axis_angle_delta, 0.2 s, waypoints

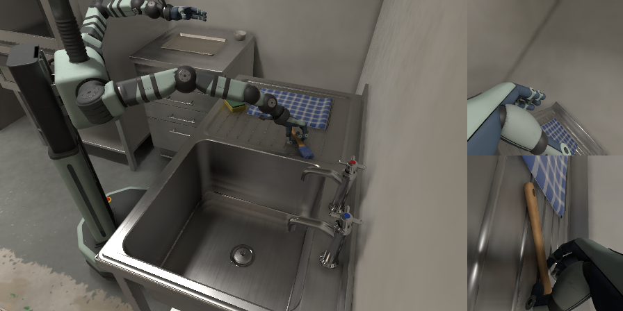R 713 -462 278, 3 -51 -86, 100 -3 5, 15, tips 12 20 90, 14 57 91, 5 37 63, -8 34 56. L 530 120 597, 26 -96 -6, -96 -26 5, 81, tips 13 10 103, 18 -89 104, 3 -89 105, -11 -90 102. Camera 128 -1158 995, 31 68 -66, 91 -41 0

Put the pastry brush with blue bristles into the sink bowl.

right position: 0.0 0.0 -0.5; rotation: 0.53 0.81 -0.24 0.2; gripper: 1.0; thumb: 0.2 0.3 0.0; index: 0.1 -0.5 0.0; middle: 0.0 -0.1 0.0; ring: 0.1 0.0 0.0
left position: 0.1 0.0 0.0; rotation: 0.93 -0.36 -0.03 0.1
